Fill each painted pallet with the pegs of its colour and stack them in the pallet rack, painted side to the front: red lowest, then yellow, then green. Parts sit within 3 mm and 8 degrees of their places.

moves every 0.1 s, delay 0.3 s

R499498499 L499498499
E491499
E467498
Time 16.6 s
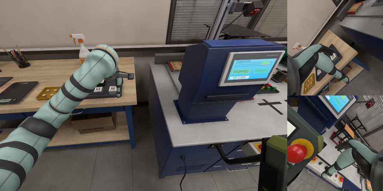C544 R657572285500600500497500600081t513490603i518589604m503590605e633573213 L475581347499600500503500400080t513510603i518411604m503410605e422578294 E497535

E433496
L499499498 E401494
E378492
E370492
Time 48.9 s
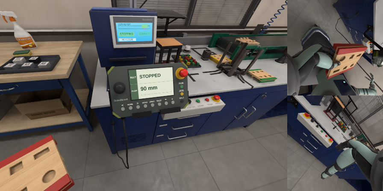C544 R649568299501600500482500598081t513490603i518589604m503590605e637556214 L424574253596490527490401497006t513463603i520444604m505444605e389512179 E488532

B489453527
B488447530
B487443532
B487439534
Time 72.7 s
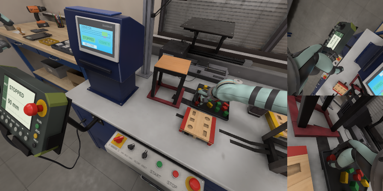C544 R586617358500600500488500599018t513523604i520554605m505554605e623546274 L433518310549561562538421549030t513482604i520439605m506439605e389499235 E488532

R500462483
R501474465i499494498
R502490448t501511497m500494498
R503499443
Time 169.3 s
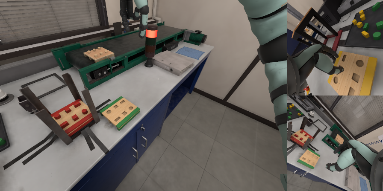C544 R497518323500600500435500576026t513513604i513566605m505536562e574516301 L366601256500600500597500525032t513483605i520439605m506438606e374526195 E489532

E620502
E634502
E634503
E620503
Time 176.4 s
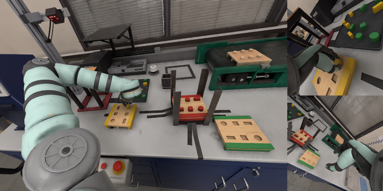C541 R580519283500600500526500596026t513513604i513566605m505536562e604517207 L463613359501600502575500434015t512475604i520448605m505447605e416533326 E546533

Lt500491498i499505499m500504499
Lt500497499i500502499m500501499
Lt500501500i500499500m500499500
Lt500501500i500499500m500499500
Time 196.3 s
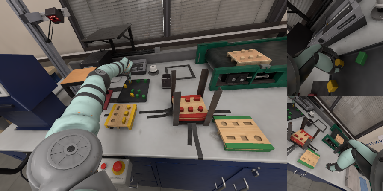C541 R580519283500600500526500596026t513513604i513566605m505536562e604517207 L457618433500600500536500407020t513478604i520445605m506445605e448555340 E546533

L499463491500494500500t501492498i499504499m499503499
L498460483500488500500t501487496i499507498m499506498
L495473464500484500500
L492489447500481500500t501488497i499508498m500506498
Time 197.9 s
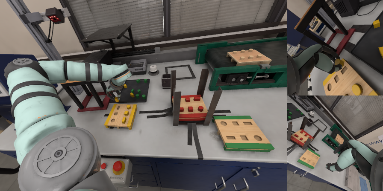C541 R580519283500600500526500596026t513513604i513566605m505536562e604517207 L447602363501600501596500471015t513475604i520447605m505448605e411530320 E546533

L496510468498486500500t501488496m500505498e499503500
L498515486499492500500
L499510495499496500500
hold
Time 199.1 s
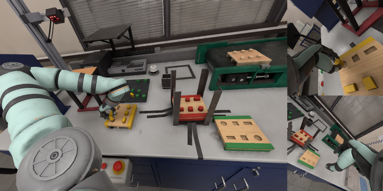C541 R580519283500600500526500596026t513513604i513566605m505536562e604517207 L443608339500600500600500505015t513475604i520447605m505448605e406530316 E546533

L500502498
L499507499
L499507499
L500505499
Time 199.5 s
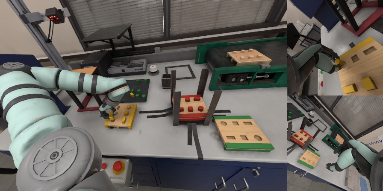C541 R580519283500600500526500596026t513513604i513566605m505536562e604517207 L443608339500600500600500505015t513475604i520447605m505448605e406530316 E546533

L500504498
L500504498
L500503499
hold
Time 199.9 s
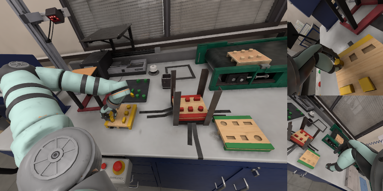C541 R580519283500600500526500596026t513513604i513566605m505536562e604517207 L443612339500600500600500505015t512475604i520447605m505448605e408530318 E546533

hold
hold
Lt501491498i499506498m500503499
Lt500497500i500502500m500501500
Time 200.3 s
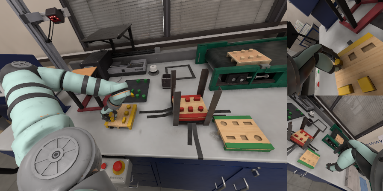C541 R580519283500600500526500596026t513513604i513566605m505536562e604517207 L443613339500600500600500505015t512475604i520447605m505448605e408531318 E546533

Lt500501500i500499500m500499500
Lt500501500i500499500m500499500
Lt500502500i500498500m500498500
Lt500502500i500497500m500498500
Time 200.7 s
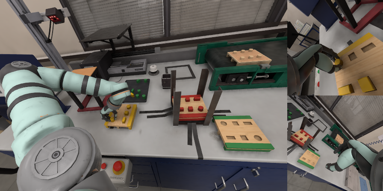C541 R580519283500600500526500596026t513513604i513566605m505536562e604517207 L443613339500600500600500505016t512476604i520447606m505447605e408531318 E546533

Lt500505500i500493500m500493500
Lt501505500
Lm500495500
hold
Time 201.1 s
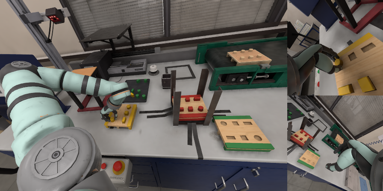C541 R580519283500600500526500596026t513513604i513566605m505536562e604517207 L443613339500600500600500505021t512478604i520444606m505445605e408531318 E546533

L500496499
L500486499500501500500
L500476501500503500500
L501474513500509500500
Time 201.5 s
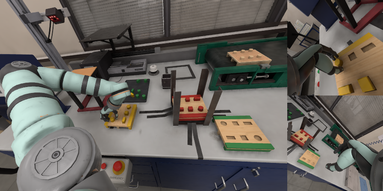C541 R580519283500600500526500596026t513513604i513566605m505536562e604517207 L443613339500600500600500505031t513482604i520438606m505439605e408531318 E546533

L502478528500515500500
L503487543500519501500
L504495554501521501500
L504498559501521500500
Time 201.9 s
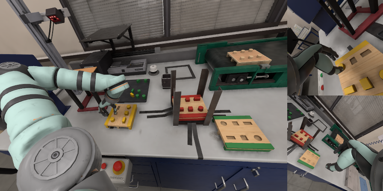C541 R580519283500600500526500596026t513513604i513566605m505536562e604517207 L443604344501600500600499495031t513482604i520438606m505439605e406530316 E546533

L503499559501521500500
L503498558501522500500
L504498558501522499500
L504498558502522499500
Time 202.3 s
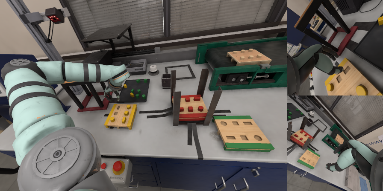C541 R580519283500600500526500596026t513513604i513566605m505536562e604517207 L445602368500600499594500465031t513482604i520438606m505439605e410530319 E546533

L504498558502522500500
L504498559502523500500e526505518
L504500557502522499500e528507518
L503507546502519499500e525514517
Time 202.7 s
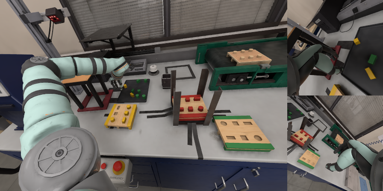C541 R580519283500600500526500596026t513513604i513566605m505536562e604517207 L447602394500600498578499437031t513482604i520438606m505439605e417532326 E546533

L502518532502515500500
L501522516503509500500
L500520504502504500500
L499512499
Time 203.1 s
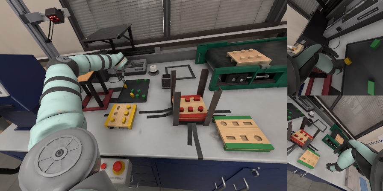C541 R580520283500600500526500596026t513513604i513566605m505536562e604517207 L448606417500600498555498417031t513482604i520438606m505439605e428536333 E546533

hold
hold
hold
L501504499501503499500t500495500i500507499m500505500
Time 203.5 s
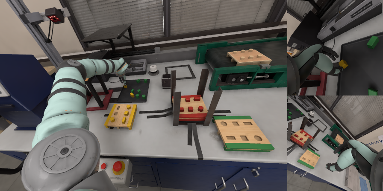C541 R580519283500600500526500596026t513513604i513566605m505536562e604517207 L448613419500600499550500414031t513482604i520438606m505439605e431541335 E546533

L501509499500504499500
L500509499500503500500i500506500m500505500
L500506499t500496500i500504500m500505500
L500502498i500503500m500505500
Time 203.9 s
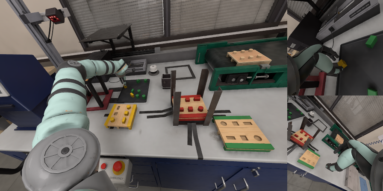C541 R580520283500600500526500596026t513513604i513566605m505536562e604517207 L449615420500600500548500412026t513480604i520442605m505441605e431541335 E546533

Lt500497500
Lt500499500m500500499
L500496498t500494498i499503499m500502499
L500486499t501489497i499505499m500504498
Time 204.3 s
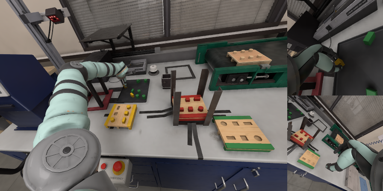C541 R580520283500600500526500596026t513513604i513566605m505536562e604517207 L449618420500600500546500411017t513477604i520447605m505447605e432543336 E546533

L500474498500498500500t501488496i499506498m500506498
L500464492500494500500t501488497i499507498m500506498
L499461482500490500500
L498474463500486500500
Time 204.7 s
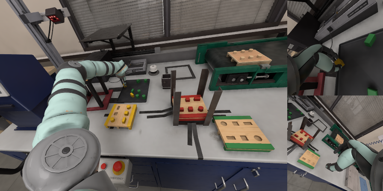C542 R580520283500600500526500596026t513513604i513566605m505536562e604517207 L449614420500600500547500412015t513475604i520447605m505447605e431542335 E546533

L498490446500482500500
L497497440499480501500
L497499438499479501500
L497499438499479500500
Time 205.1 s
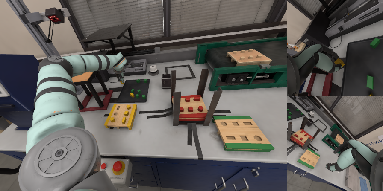C541 R580520283500600500526500596026t513513604i513566605m505536562e604517207 L448602408501600501562500421014t513475604i520448605m506447605e424534331 E546533

L497498438499479500500
L497498438498478500500
L497499438498478500500
L497501442499479500500
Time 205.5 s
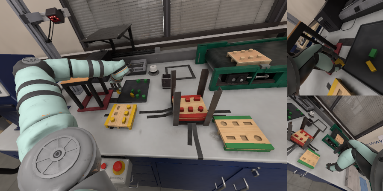C541 R580520283500600499526500596026t513513604i513566605m505536562e604517207 L446602382500600502583501444014t513475604i520448605m506447605e414531323 E546533

L498504450499481500500
L499510468498487501500
L499515485498493501500
L500511495499497500500
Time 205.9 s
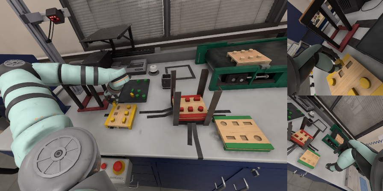C541 R580520283500600500526500596026t513513604i513566605m505536562e604517207 L445603357501600502596500472014t513475604i520448605m506447605e408529318 E546533

hold
hold
hold
hold
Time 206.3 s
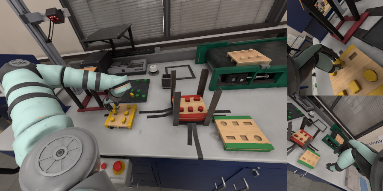C541 R580520283500600499526500596026t513513604i513566605m505536562e604517207 L445608351500600500598500482014t513475604i520448605m506447605e409530318 E546533

L499502499500499500500
L499505499500498500500
L499505499
L500505499
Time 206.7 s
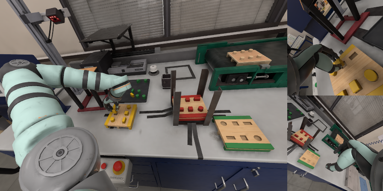C541 R580520283500600500526500596026t513513604i513566605m505536562e604517207 L445608351500600500598500482014t513475604i520448605m506447605e409530319 E546533

L500505499
L500504498
L500502498
hold
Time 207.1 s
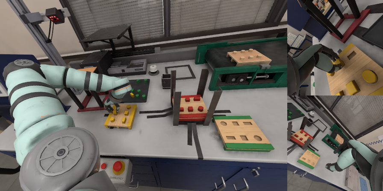C541 R580520283500600500526500596026t513513604i513566605m505536562e604517207 L445611351500600500599500484014t513475604i520448605m506447605e410530320 E546533

hold
hold
hold
hold
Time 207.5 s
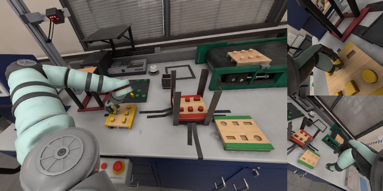C541 R580520283500600500526500596026t513513604i513566605m505536562e604517207 L445613351500600500599500484014t513475604i520448605m506447605e411531320 E546533

Lt501494498i500503499m500503499
Lt499500500i500501500m500501500
Lt500501500i500499500m500499500
Lt500501500i500498500m500498500
Lt500502500i500497500m500497500
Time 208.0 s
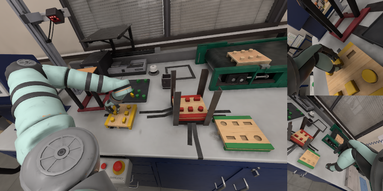C541 R580520283500600500526500596026t513513604i513566605m505536562e604517207 L445613351500600500599500484015t513475604i520448605m506447605e411531320 E546533

Lt500502500i500497500m500497500
Lt500504500i500495500m500495500
hold
Li500497500
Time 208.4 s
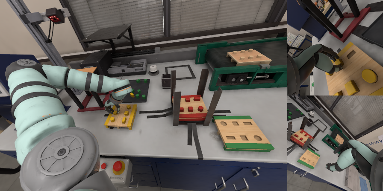C541 R580520283500600500526500596026t513513604i513566605m505536562e604517207 L445613351500600500599500484020t513477604i520445605m506445605e411531320 E546533

hold
L500491499500501500500t500501500
L500479499500502500500
L504474507500506500500
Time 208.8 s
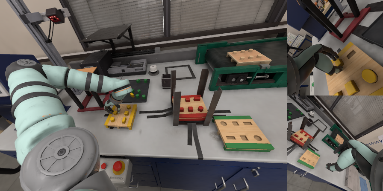C541 R580520283500600500526500596026t513513604i513566605m505536562e604517207 L445613351500600500599500484027t513481604i520441605m506440605e411531320 E546533

L511477523500514500500
L519485539500521500500
L525493550501525500500
L527497555501527500500
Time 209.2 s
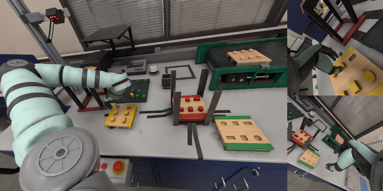C541 R580519283500600500526500596026t513513604i513566605m505536562e605517207 L446605354500600500597500476028t512481604i520440605m506440605e409529318 E546533

L527499555501528500500
L524504549501526500500
L519512538501521499500
L513519525502515499500
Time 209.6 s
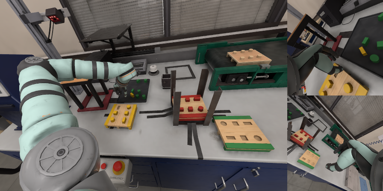C541 R580520283500600500526500596026t513513604i513566605m505536562e604517207 L457602376500600499581500442028t512481604i520440605m506440605e415531324 E546533

L506523511502508499500
L502518502501503499500e508504505
L500508498
L500500498
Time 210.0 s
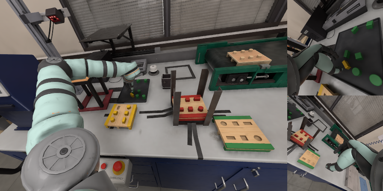C541 R580520283500600500526500596026t513513604i513566605m505536562e604517207 L464609391500600499562500422028t512481604i520440605m506440605e423535330 E546533

hold
hold
L499501499500502500500
L498503499500503500500
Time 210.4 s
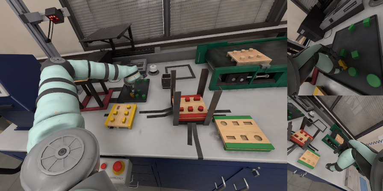C542 R580519283500600500526500596026t513513604i513566605m505536562e604517207 L464613391500600500561500421028t512481604i520440605m506440605e424535331 E546533

L499505499
L500507499
L500507499
L500505499
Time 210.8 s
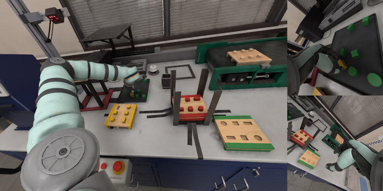C542 R580519283500600500526500596026t513513604i513566605m505536562e604517207 L464614391500600500559499419028t512481604i520440605m506440605e424536331 E546533

L500502499
hold
L500498498
hold
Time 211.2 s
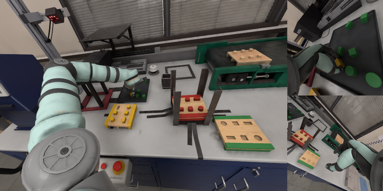C542 R580519283500600500526500596026t513513604i513566605m505536562e604517207 L464618391500600500559499419028t512481604i520440605m506440605e425537332 E546533

Lt500497500i500503500m500503500
Li500501500m500501500
Lt501493499i500503499m500503499
Lt501488497i499505499m499505498
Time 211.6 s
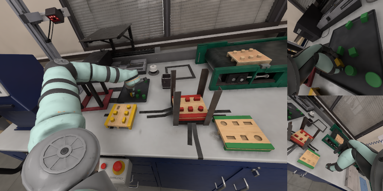C541 R580519283500600500526500596026t513513604i513566605m505536562e604517207 L464618391500600500559499419027t512481604i520441605m506441605e425537332 E546533

Lt501487497i499506499m499506498
Li499507499m500506498
L500496499
L500487499m500506498
L499475498501501500500t501488497
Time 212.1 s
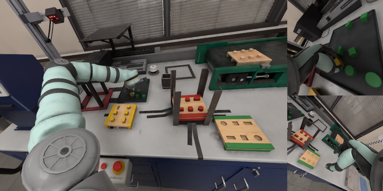C542 R580519283500600500526500596026t513513604i513566605m505536562e604517207 L464618391500600500559499419023t513478604i520442605m505442605e425537332 E546533

L497465495500505500500
L495461489500511500500
L486473475500519501500
L478489462500527501500
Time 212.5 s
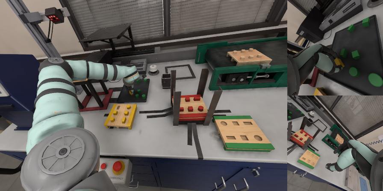C542 R580519283500600500526500596026t513513604i513566605m505536562e604517207 L464611391500600500558500418023t513478604i520442605m505442605e423535331 E546533

L474496455500531500500
L475498454499532499500
L478501458499530500500e470491452
L481505464499526500500e478495459
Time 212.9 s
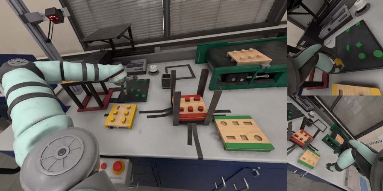C542 R580519283500600500526500596026t513513604i513566605m505536562e604517207 L456602379499600501528501404023t513478604i520442605m505442605e409529318 E546533

L488511477499517499500
L495515490499508499500
L499510497499503500500
L500503498
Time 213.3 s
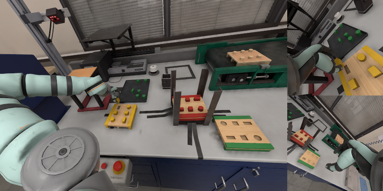C541 R580519283500600500526500596026t513513604i513566605m505536562e605517208 L448604363500600501487501401023t513478604i520442605m505442605e395525298 E546533

hold
hold
hold
hold
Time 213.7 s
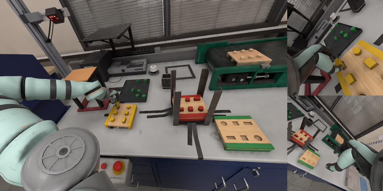C542 R580519283500600499526500596026t513513604i513566605m505536562e604517207 L447608362500600500482500402023t513478604i520442605m505442605e395525296 E546533

L499503500500501499500
L499507500500502499500
L499507499
L499505499
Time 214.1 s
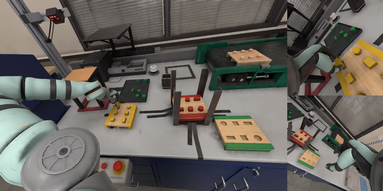C541 R580519283500600500526500596026t513513604i513566605m505536562e604517207 L447608362500600500482500402023t513478604i520442605m505442605e395525297 E546533

L500504499
L501504499
Lt500488497m500505499
hold
